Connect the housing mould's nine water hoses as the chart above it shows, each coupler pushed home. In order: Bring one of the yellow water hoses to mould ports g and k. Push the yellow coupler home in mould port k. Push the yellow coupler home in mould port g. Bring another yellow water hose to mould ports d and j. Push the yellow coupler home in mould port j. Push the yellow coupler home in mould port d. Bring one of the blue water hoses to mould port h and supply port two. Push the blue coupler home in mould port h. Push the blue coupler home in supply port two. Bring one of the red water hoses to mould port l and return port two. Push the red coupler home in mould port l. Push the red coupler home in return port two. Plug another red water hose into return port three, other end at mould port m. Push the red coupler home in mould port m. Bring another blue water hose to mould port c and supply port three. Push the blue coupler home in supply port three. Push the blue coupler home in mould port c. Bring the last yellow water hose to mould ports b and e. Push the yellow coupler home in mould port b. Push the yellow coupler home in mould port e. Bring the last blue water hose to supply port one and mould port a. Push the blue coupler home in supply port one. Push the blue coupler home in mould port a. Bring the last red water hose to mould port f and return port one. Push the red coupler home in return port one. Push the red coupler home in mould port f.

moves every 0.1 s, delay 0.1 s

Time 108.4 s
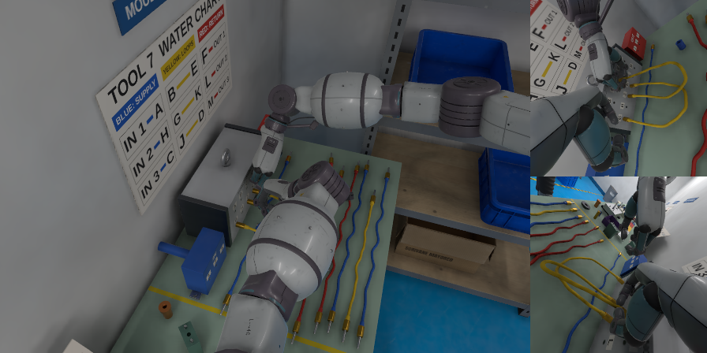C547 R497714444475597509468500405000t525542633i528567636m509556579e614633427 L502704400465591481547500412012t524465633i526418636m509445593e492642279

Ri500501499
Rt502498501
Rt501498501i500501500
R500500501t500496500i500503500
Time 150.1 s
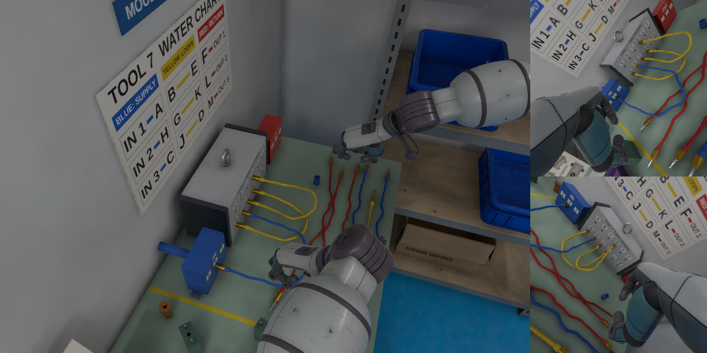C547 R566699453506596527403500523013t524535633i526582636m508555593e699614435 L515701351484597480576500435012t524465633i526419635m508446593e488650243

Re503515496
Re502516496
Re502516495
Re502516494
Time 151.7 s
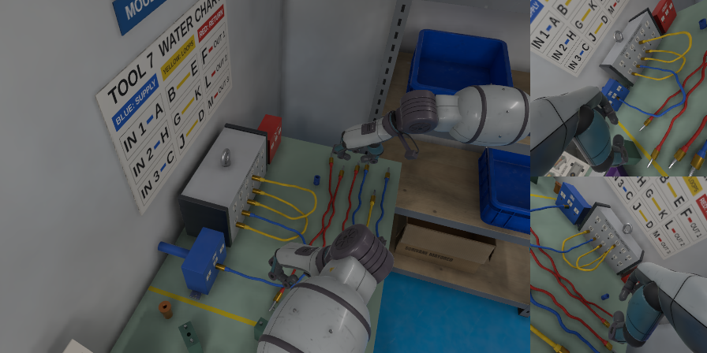C547 R566699452506596526403500523013t524535633i526582636m508555593e702646423 L515702351484597480576499435012t524465633i526419635m508446593e488650243

Re494531484
Re492533483
Re491534481
Re489534480
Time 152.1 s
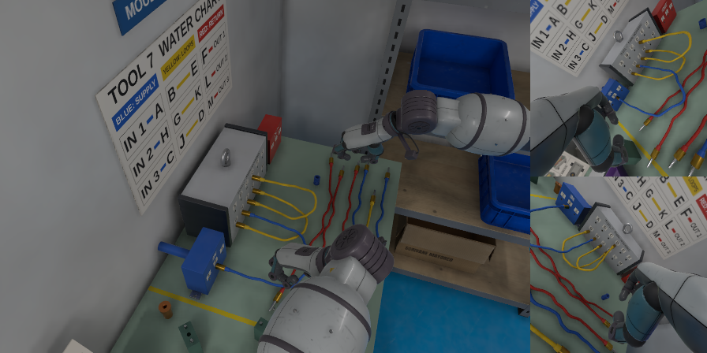C547 R566699453506596526403500523013t524535633i526582636m508555593e700658417 L515701351484597480576499435012t524465633i526419635m508446593e488650243

Re487534478
Re485534477
Re483534476
Re480533475
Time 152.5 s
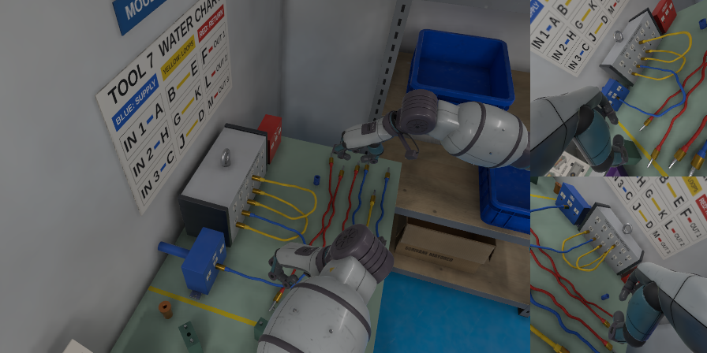C547 R566699453505596526403499523013t524535633i526582636m508555593e696672408 L515701351484597480576500435012t524465633i526419635m508446593e488649243

Re478532475
Re476531474
Re474530473
Re473528473
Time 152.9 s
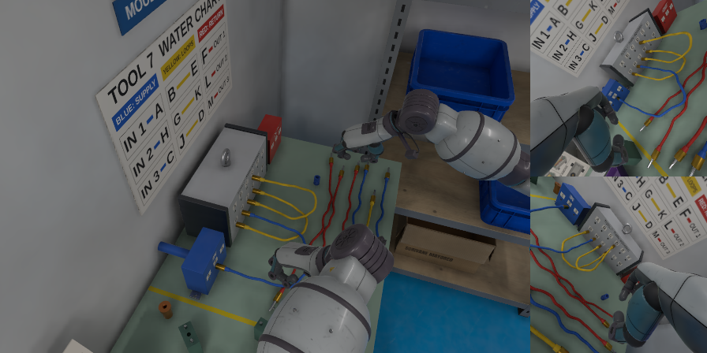C547 R566699453505596526403499523013t524535633i526582636m508555593e688685398 L515701351484597480576499435012t524465633i526419635m508446593e488650243

Re471525473
Re469524472
Re467522472
Re467520473
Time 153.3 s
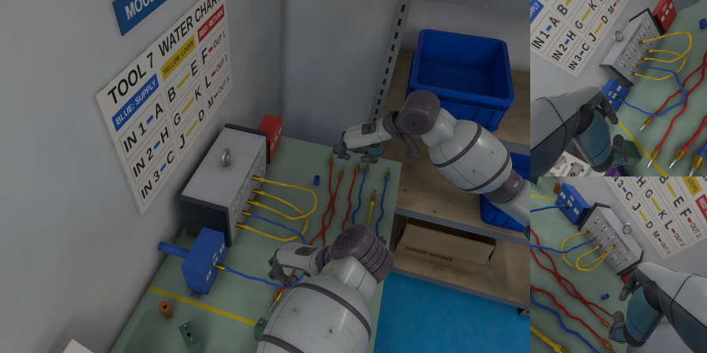C547 R566699453505596526403499523013t524535633i526582636m508555593e673698383 L515701351484597480576500435012t524465633i526419635m508446593e488649243

Re476513481
hold
hold
hold
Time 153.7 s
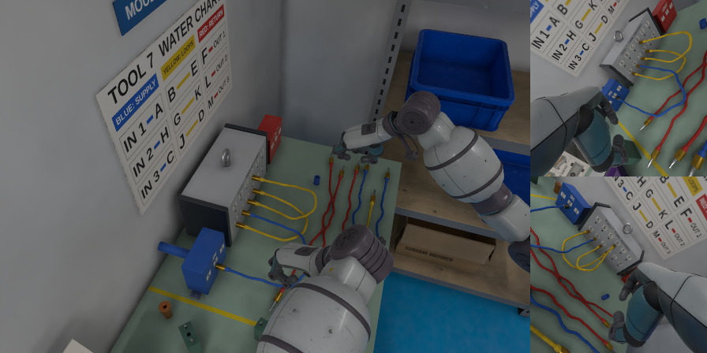C547 R566699452506596527403499523013t524535633i526582636m508555593e667701378 L515701351484597480576500435012t524465633i526419635m508446593e488649243

hold
hold
B501499500
R500500500 B505495504
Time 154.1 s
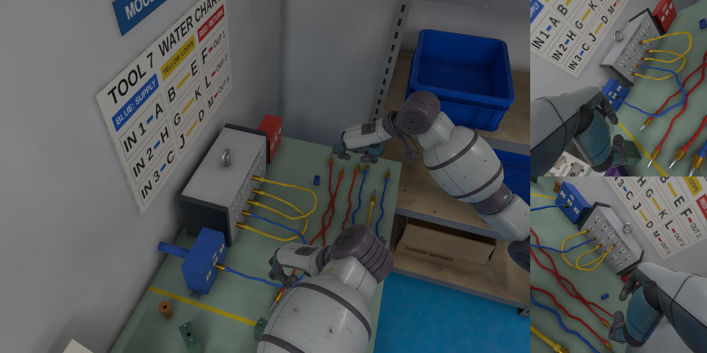C547 R566699453506596527403500523013t524535633i526582636m508555593e667701378 L515701351484597480576500435012t524465633i526419635m508446593e488649243

B514488511
B524479519
B531473524
B535470527
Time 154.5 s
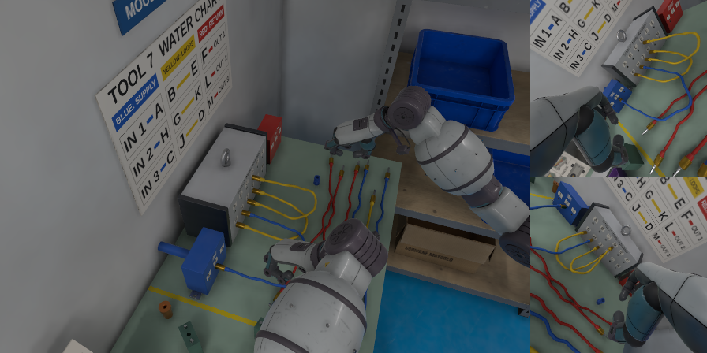C547 R556698460505596528402499518013t524535633i526582636m508555593e661701391 L510701356484597480579500438012t524465633i526419635m508446593e488649247

B534471526
B529475522
B520482516
B510491508
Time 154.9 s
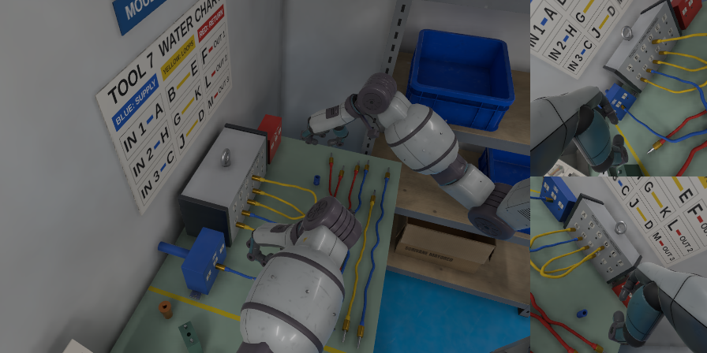C547 R543700471503596527401500513013t524535633i526582636m508555593e653701405 L502702365486597478582499443012t524465633i526419635m508446593e487649253

hold
hold
hold
hold
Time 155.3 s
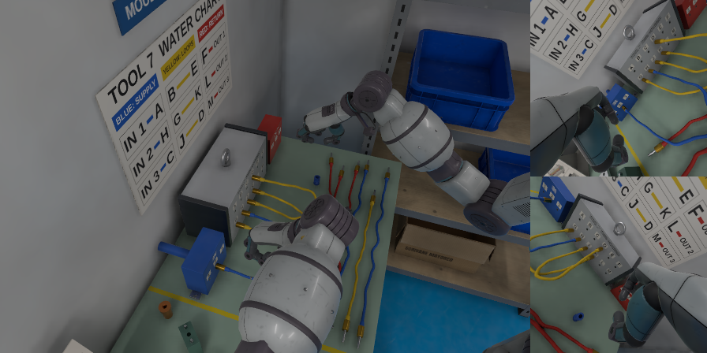C547 R541699471503596527401500512013t524535633i526582636m508555593e650701409 L502701364486597478583500444012t524465633i526419635m508446593e487649254

hold
hold
hold
hold
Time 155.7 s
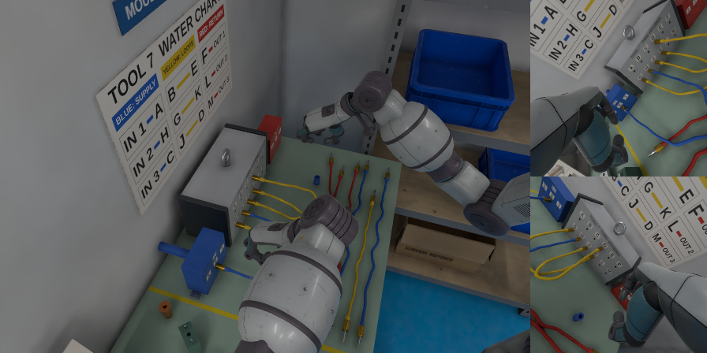C547 R541699472503596527401500512013t524535633i526582636m508555593e650701409 L501701365486597478583499444012t524465633i526419635m508446593e487649254

hold
hold
R503504507500501500500 L501504499500498500500
R508510514500502500500 L503509498500496500500
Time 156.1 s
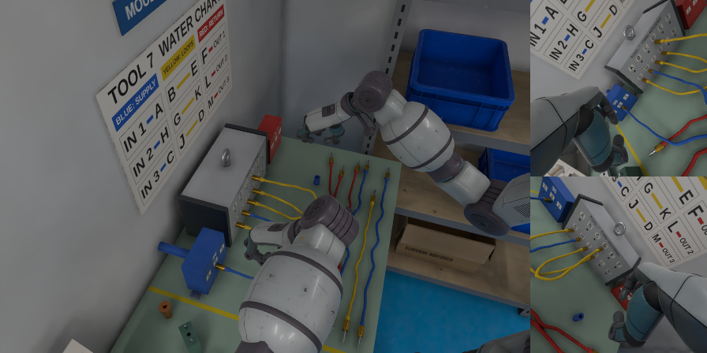C547 R541699471503596527401500512013t524535633i526582636m508555593e650701409 L502701365486597478583500444012t524465633i526419635m508446593e487649254

R516521522500504500500 L504518496500493500500
R522528528499505500500 L504523495500491501500
R523531531499506501500 L505528495500489501500
R522530533500506501500e512502495 L506529496500489501500e510518507
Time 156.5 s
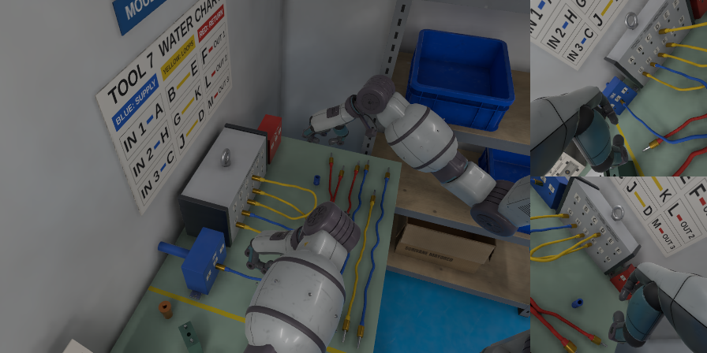C547 R548708481505596526402500517013t524535633i526582636m508555593e655701409 L503709363488597477588500453012t524465633i526419635m508446593e490654255

R522531532500506500500 L506529496500489500500e510516507
R522529530500506500500 L505526496500491500500
R517521524500505500500 L504520496500493501500
R512515515 L503514497500495501500
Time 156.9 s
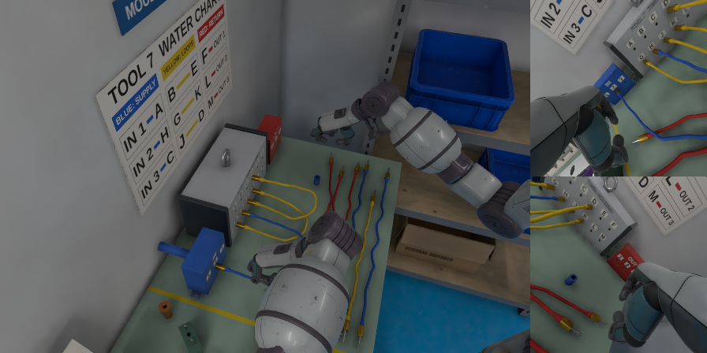C547 R556719493506597525403500526013t524535633i526582636m508555593e659702407 L505720361492597476594500466012t524465633i526419635m508446593e494661257

R505507507501501500500 L501507498
L500503499
hold
hold
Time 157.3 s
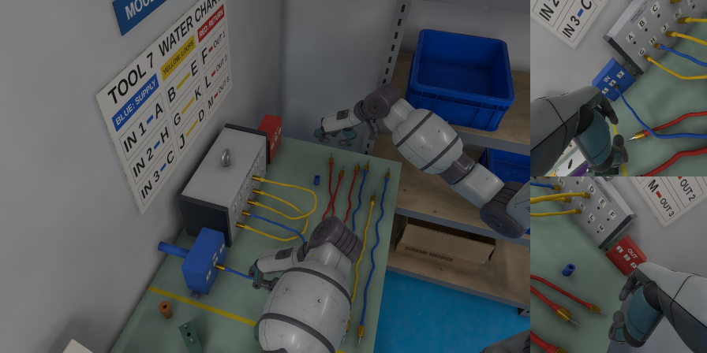C547 R558722496507597525404500527013t524535633i526582636m508555593e661701407 L506723361492597476595501469012t524465633i526419635m508446593e495664257

hold
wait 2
R500501500 L500501500
hold
hold
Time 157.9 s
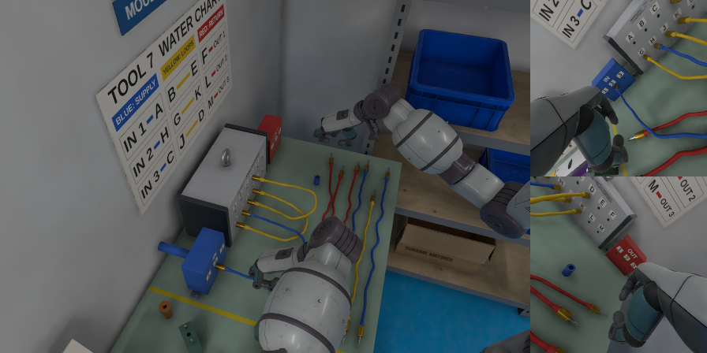C547 R558723496507597525404500527013t524535633i526582636m508555593e661701407 L506723361491597476595501469012t524465633i526419635m508446593e495664257

hold
R499505497498499500500 L501504501502500499500
R499511495495498501500 L502510502505499498500
R498517492491496502500 L504516503508499497500
R497520491489495503500 L504519504511499496500
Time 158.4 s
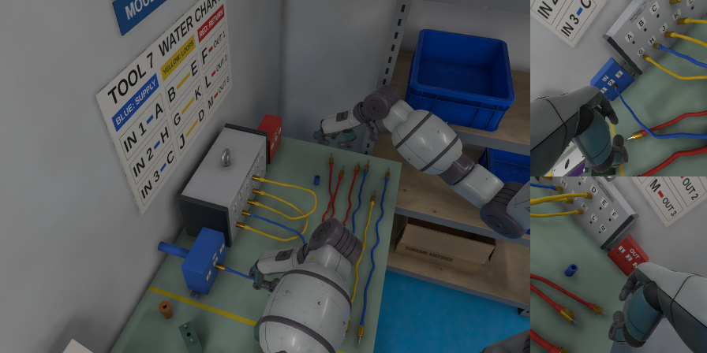C547 R558726495506598521403500525013t524535633i526582636m508555593e661702407 L507725361493598479595500470012t524465633i526419635m508446593e497666255

R497521491489495503500 L504521505511499496500e507507483
R498522492489496502500 L503521505511499497500e507506485
R500521495491497502500 L501520504509499498500e506506488
R501519498494499501500 L500519502506500498500
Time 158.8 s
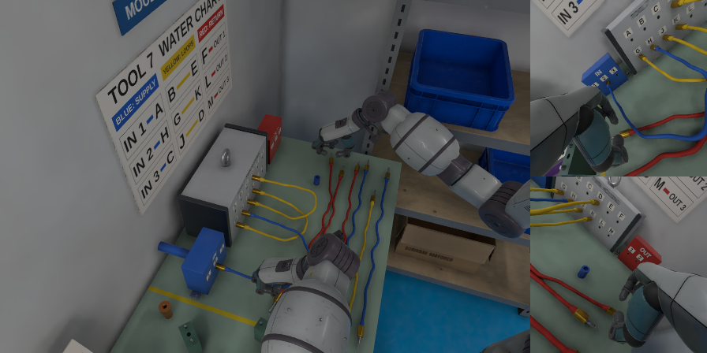C547 R557733491502600508402500519013t524535633i526582636m508555593e660701408 L508733364498600492596500471012t524465633i526419635m508446593e499668250

R501518499496500501500 L499518500505500499500
R500513500497500501500 L499513499504500499500
R500509500 L500508498
hold
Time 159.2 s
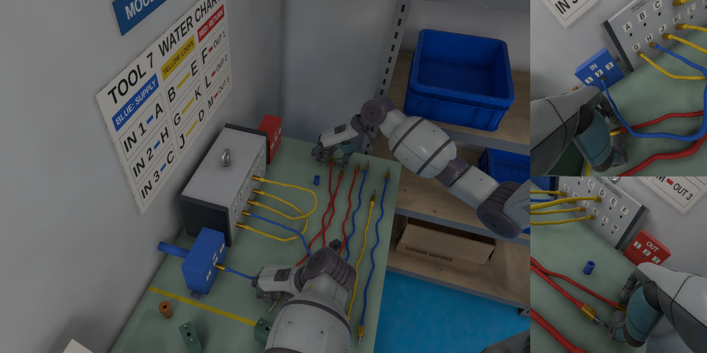C547 R557740490500600501402500518013t524535633i526582635m508555593e659702407 L508740365500600499596500471012t524465633i526419635m508446593e502670247

L500501500
Rt500498500i500499501 Lt500499500i500501501
Rt500501500i501496501 Lt500496500i500504501
Rt500502500
Rt500504500i500496501 Lt500496500i500505500
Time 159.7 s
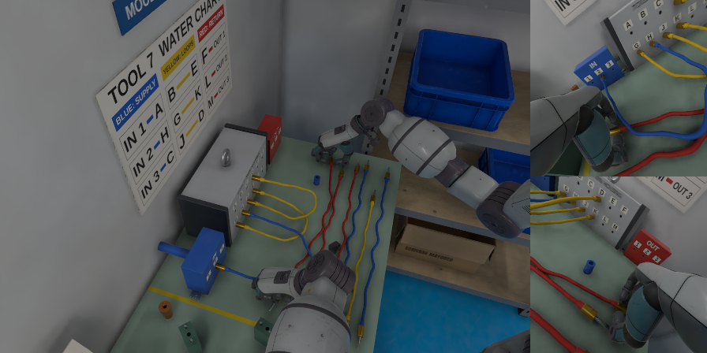C547 R557740490499600500402499518013t524534633i526580635m508555593e659702407 L508740364500600500596500471011t524464633i526420635m508446593e502670246

Rt500504500i500496501 Li500505500
Ri500496501
Rt500502500i501496501 Lt500498500i500504501
Rt500503500i501496501 Lt500501499i500500501
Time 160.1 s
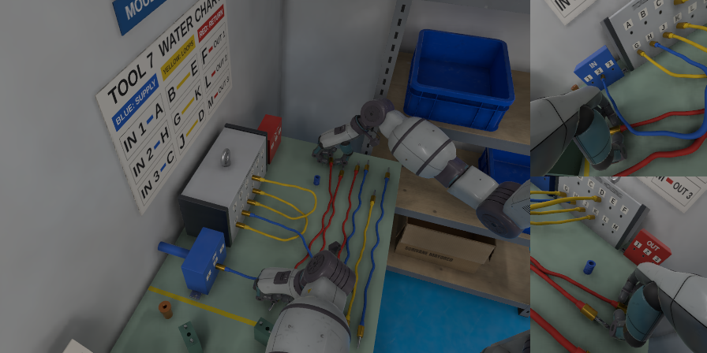C547 R557740490500600500402499518006t524539633i527575635m508555593e659702407 L508740364500600500596500471004t524460634i527425635m508446593e502670246

Rt500503500i500496501 Lt500499498i500501499m500500498
Rt500500499i499500500 Lt501497498i501503498m501501496
Rt500502498i500499499m500500498 Lt501496498i501504498
Rt501504497i501497498m501499496 Lt501495499i501505499m500500496
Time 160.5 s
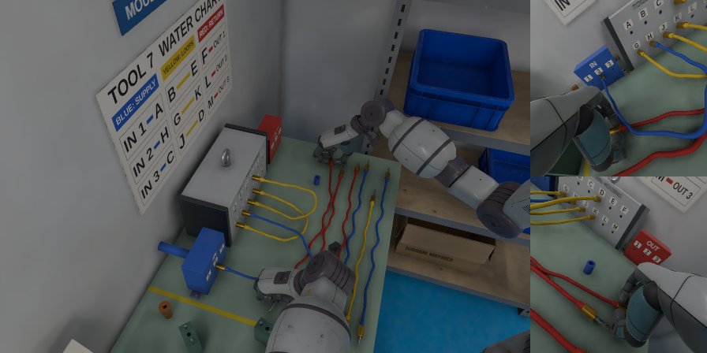C547 R557740490500600500402500518003t524540633i527573635m508555593e659702407 L508741364500600500596500471003t524460632i527427634m509447590e502670246

L500500501m500500496
Rt500505499i500495499m500500496 Lm500500496
Rm500500496 Lt500495499m500500496
Rm500500496 L500501501i500505498m500500496
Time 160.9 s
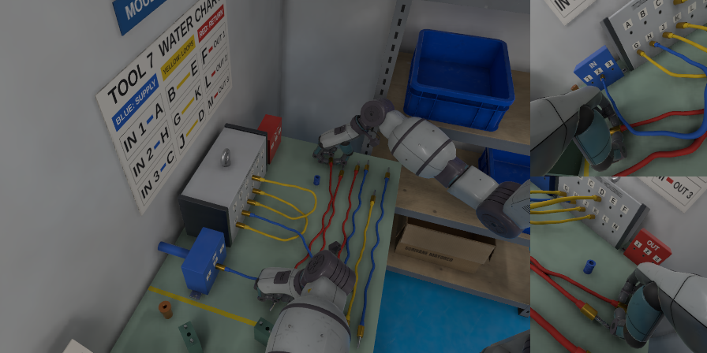C547 R557741490500600500402500518002t524541632i527572634m509554588e659702407 L508740364500600500596500471002t524459633i527428635m509447586e502670246

Ri501495499m500500496 Lm500500496
Rt501505498m500500496 L501501501
Rm500500496 L501501501t501495498i501505498m500499497
hold
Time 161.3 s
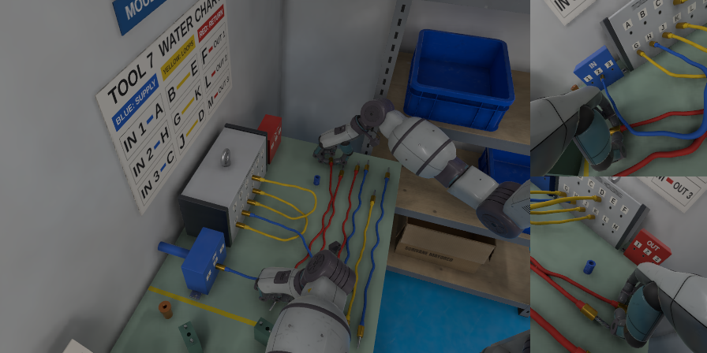C547 R557740490500600500402500518002t524541633i527572635m509554583e659702407 L508740364500600500596500471001t524459633i527428635m509447581e502670246

Rm500501497 L500501501
Lm500498499
hold
hold
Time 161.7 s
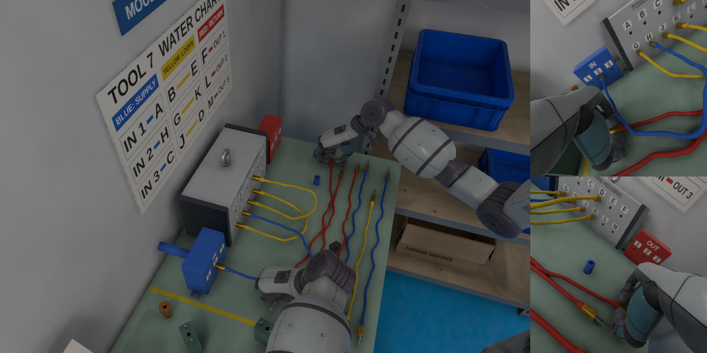C547 R557740490500600500402500518002t524541633i527572635m509555579e659702407 L509740365500600500596500471002t524459633i527428635m509444579e502671246

L500502501
hold
R500502499
R500501499 L500499500
R500499500 L500497500
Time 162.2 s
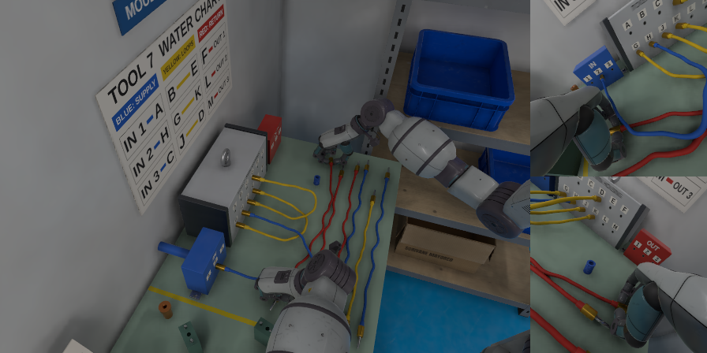C547 R557740490500600500402500518002t524541633i527572635m509555579e659702407 L509740365500600500596500471003t524459633i527428634m509444579e502671246

R501495500 L500493500
R501491500e498500500 L499489500
R501487500 L500487500
R500487500 L501488500
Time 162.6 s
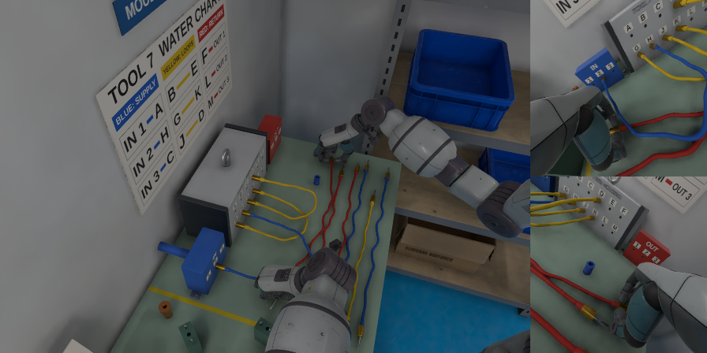C547 R557739490500600500402500518002t524541633i527572635m509555579e659702408 L508738365500600500596500471003t524459633i527428635m509444579e501670246

R501491501 L501493500
L500497500
hold
hold
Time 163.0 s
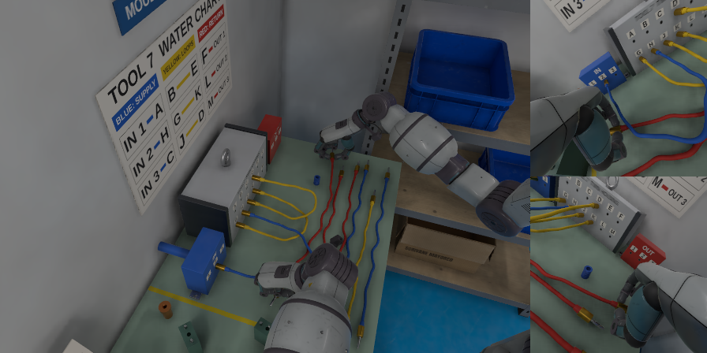C547 R557735490500600500402500518002t524541633i527572635m509555579e659701408 L508734365500600500596500471003t524459633i527428635m509444579e501669246

hold
hold
hold
hold
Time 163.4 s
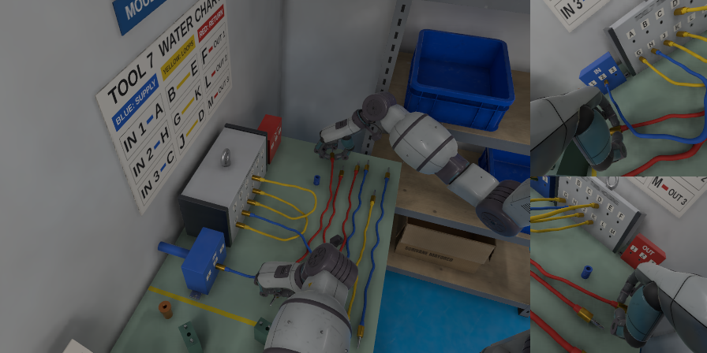C547 R557735490500600500402500518002t524541633i527572635m509555579e659701408 L508734365500600500596500471003t524459633i527428635m509444579e501669246

hold
hold
hold
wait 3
R501490498t502509497i501491495m500500501 L503491500499501501500t502491497i502509496m500501501e496495502
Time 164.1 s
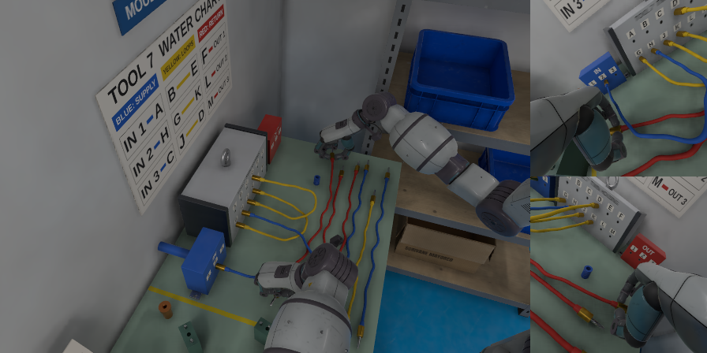C547 R557735490500600500402500518002t524541633i527572635m509555579e659701408 L508734365500600500596500471003t524459633i527428635m509444579e501669246

R502478497501500500500t502514495i502487493 L506481499499503501500t502487494i502513493e493492503
R504468496503500499500i503487492 L509471500498504501500t502486494i502513493e492490505
R507467494503500499500t502514494i503486492m500501499 L512470498497504501500t502486494i503513493e492491506
R510464492503500499500 L517467498497505502500m500499499
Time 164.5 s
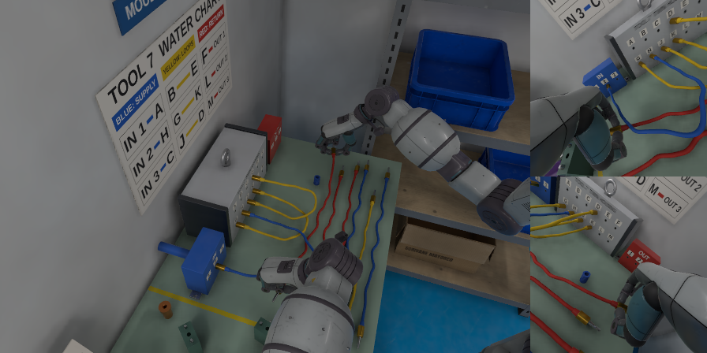C547 R558726489501600503402500518001t524542633i528571635m509555580e661700409 L511727364499600498595500467001t524458633i527429635m509445579e498666248

R515464491503500499500 L523468496498506502500
R521465486503499499500 L531467495498507503500
R527464482504498499500e523498497 L537463496499508505500e496497517
R530465479504496499500e525498495 L540459500499510506500e494495526
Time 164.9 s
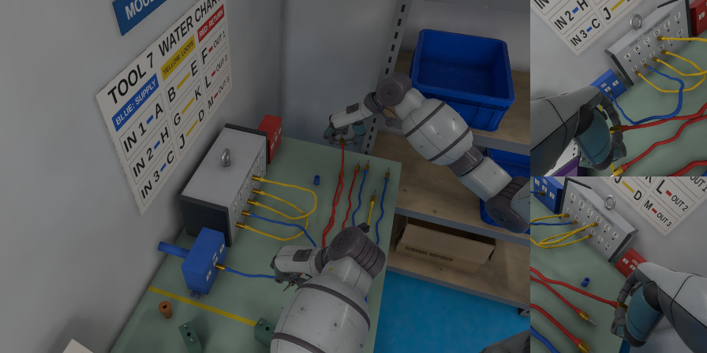C547 R564713486501600508402500518001t524542633i528571635m509556579e666699410 L519715363495600496592503461001t524458633i530428635m509444579e497664250

R527466480504495499500 L539459506498511505500e494494534
R517469485504494499500 L532464519496514503500e494492542
R505474490505493499500 L522472533495517502500e492487545
R491481497505491499500 L509480545494519501500e490482544
